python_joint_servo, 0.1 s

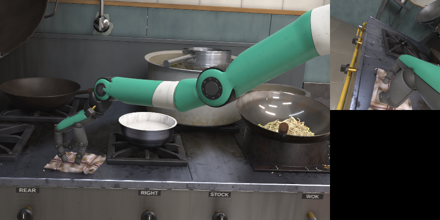R joints -9 46 38 8 -49 -13, 867 165 842, -3 -1 -100, 95 33 -3, 14, tips 21 34 153, 23 82 155, 9 54 93. Camera -270 1067 1442, 62 -73 -29, -75 -66 6
arm.servo_j([-0.155, 0.811, 0.656, 0.135, -0.862, -0.233])
arm.gripper.move(0.014)
arm.move_thumb(0.021, 0.034, 0.153)
arm.move_index(0.023, 0.082, 0.155)
arm.move_middle(0.009, 0.054, 0.093)

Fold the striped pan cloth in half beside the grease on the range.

arm.servo_j([-0.155, 0.818, 0.609, 0.140, -0.820, -0.240])
arm.gripper.move(0.016)
arm.move_thumb(0.021, 0.032, 0.153)
arm.move_index(0.023, 0.084, 0.155)
